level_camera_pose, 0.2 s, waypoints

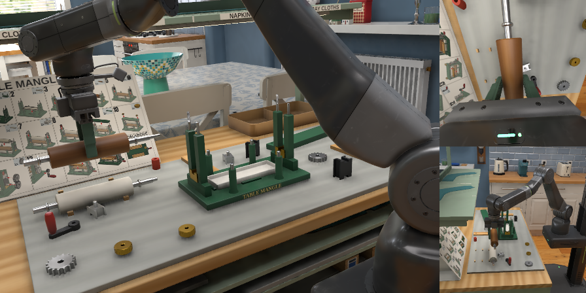R -293 260 813, 0 100 0, 49 0 -87, 43. Base. Camera 1184, -2 32 95, 100 7 0
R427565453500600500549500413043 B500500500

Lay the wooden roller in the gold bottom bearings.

R430556449500600500549499413033
